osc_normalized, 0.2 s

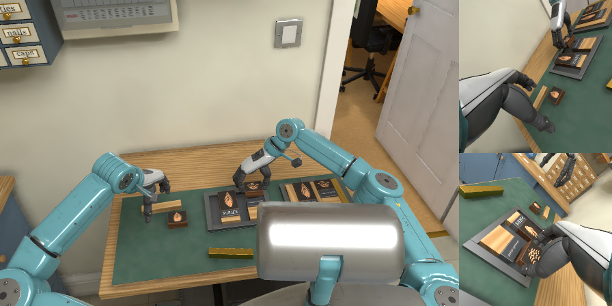R 622 2 944, 0 1 -100, 4 100 0, 49, tips 16 14 124, 21 78 125, 4 79 125. L 520 281 1032, 0 0 -100, -90 43 0, 89, tips 15 5 125, 21 -99 126, 4 -99 125. Camera -155 171 1729, 77 -10 -63, -15 -99 -3

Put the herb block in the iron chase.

[0.002, 0.001, -0.056, 0.000, 0.000, 0.000, 0.27, 0.000, 0.000, 0.000, 0.000, 0.000, 0.000, 0.000, 0.000, 0.000, 0.000, 0.000, 0.000, 0.000, 0.000, 0.000, -0.87, 0.000, 0.000, 0.000, 0.000, 0.000, 0.000, 0.000, 0.000, 0.000]
